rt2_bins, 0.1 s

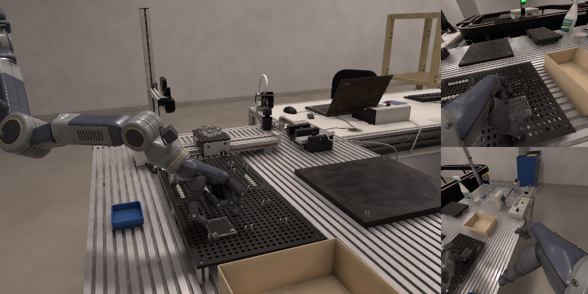R 552 -74 311, 32 55 -77, 76 -64 -14, 96, tips 15 -12 123, 21 106 124, 4 106 125, -13 107 122, -28 104 102. L 757 199 57, 39 -31 -87, -63 -77 -1, 37, tips 15 -11 115, 15 -81 114, 6 -44 74, -10 -40 66, -21 -39 59. Camera 1071 -367 430, -45 83 -32, 88 47 -3

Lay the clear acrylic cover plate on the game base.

0 128 128 128 128 128 128 0 128 128 128 128 128 128 128 128 128 128 128 128 128 128 128 128 127 125 128 128 128 166 128 128 128 128 128 128 128 128 128 128 128 128 128 128 128
